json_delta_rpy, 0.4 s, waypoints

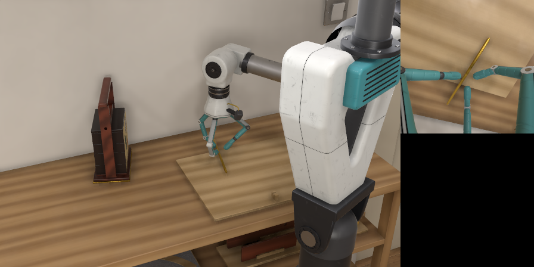R 543 -283 10, 0 0 -100, 58 82 0, 29, tips 0 -21 167, 18 11 167, -18 10 167. Base. Camera -393 725 878, 61 -61 -50, -71 -70 -1

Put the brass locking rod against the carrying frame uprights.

{"arm": {"position": {"x": -0.3, "y": 1.0, "z": -26.3}, "thumb": {"thumb_x": 0.0, "thumb_y": 0.0, "thumb_z": -0.1}, "index": {"index_x": 0.0, "index_y": 0.1, "index_z": -0.1}, "middle": {"middle_x": 0.6, "middle_y": -0.5, "middle_z": 0.0}}}
